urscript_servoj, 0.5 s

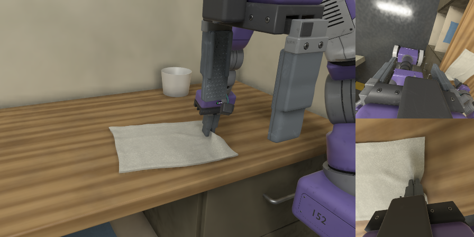R joints -24 29 -94 137 41 19 -1, 171 -476 26, -3 -23 -97, -99 14 0, 5. L joints -39 35 0 69 -15 89 41, 426 -58 286, 0 0 -100, 0 -100 0, 94. Torso joints 206. Camera 614 151 387, -44 -81 -40, -88 47 3
servoj([-0.4214, 0.4985, -1.6454, 2.3887, 0.7237, 0.3271, -0.0152]) # right
rq_move(242) # right
servoj([-0.6835, 0.6068, -0.0001, 1.2079, -0.2687, 1.5542, 0.7179]) # left
rq_move(0) # left
set_torso([0.206])

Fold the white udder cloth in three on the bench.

servoj([-0.4171, 0.4403, -1.7019, 2.4298, 0.6998, 0.3093, -0.0540]) # right
rq_move(241) # right
servoj([-0.6843, 0.6067, -0.0001, 1.2082, -0.2691, 1.5541, 0.7187]) # left
